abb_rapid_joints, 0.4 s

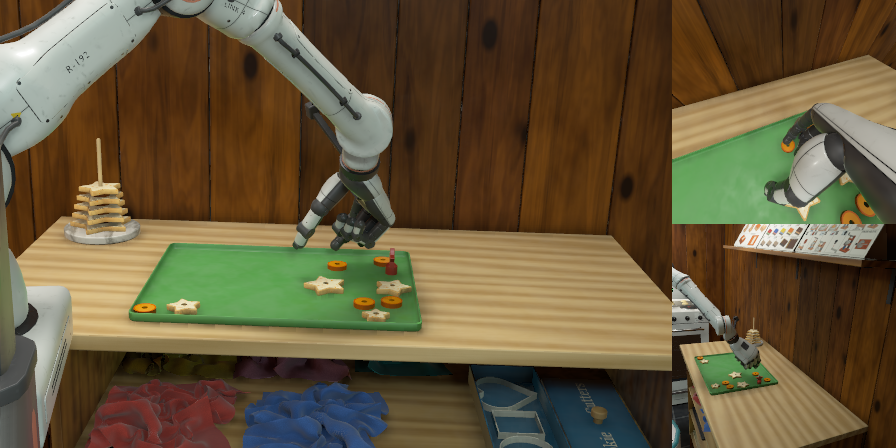R joints 57 48 81 35 44 -39, 565 -497 70, 24 49 -84, 62 -74 -26, 52, tips 21 16 177, 21 117 179, 9 62 105, -14 57 94, -31 56 85. Torso joints 538. Base. Camera -947 -254 573, 94 -17 -29, -17 -99 3
MoveAbsJ [57.2,47.6,80.9,35.0,44.1,-38.8], vmax, fine, tool0;
g_MoveTo 51.9;
Set_thumb [21.4,16.1,176.6];
Set_index [21.2,116.8,178.5];
Set_middle [9.2,61.9,105.0];
Set_ring [-14.0,56.8,94.0];
Set_little [-30.6,55.6,84.6];
Set_torso [538.4];
Set_base [0.0,0.0,0.0];

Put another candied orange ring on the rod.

MoveAbsJ [56.8,49.2,78.5,33.5,44.8,-42.1], vmax, fine, tool0;
g_MoveTo 34.2;
Set_thumb [22.5,29.1,160.4];
Set_index [22.3,103.2,160.1];
Set_middle [9.2,61.9,104.5];
Set_ring [-14.0,57.3,93.5];
Set_little [-30.5,55.7,84.2];
Set_base [-0.2,0.0,0.0];
